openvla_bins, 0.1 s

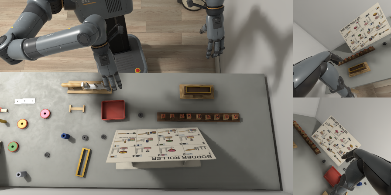R -136 -97 889, 1 26 97, 26 93 -25, 96, tips 17 -13 122, 29 106 124, 6 107 125, -18 107 121. L 254 -231 902, 1 26 97, -26 -93 25, 96, tips 17 13 122, 29 -106 123, 6 -107 125, -18 -107 121. Base. Camera 1107, -1 -26 -97

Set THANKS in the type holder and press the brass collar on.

127 124 129 128 128 128 255 128 128 128 128 128 128 128 128 128 128 128 128 128 128 128 128 128 128 255 128 128 128 128 128 128 128 128 128 128 128 128 133 128 128
